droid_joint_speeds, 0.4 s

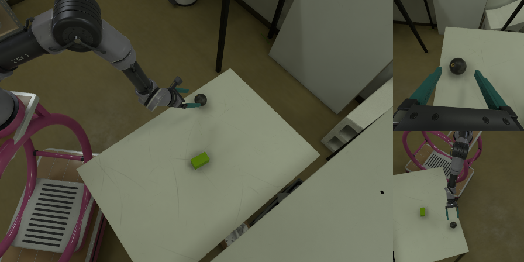R joints 72 63 0 104 137 41 -1, 497 -736 813, 49 -54 -69, -74 -67 0, 80. Camera -139 -837 1828, 43 5 -90, 12 -99 0

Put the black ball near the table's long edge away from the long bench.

[0.08, -0.28, 0.02, 0.31, -0.05, 0.02, -0.03, 0.00]
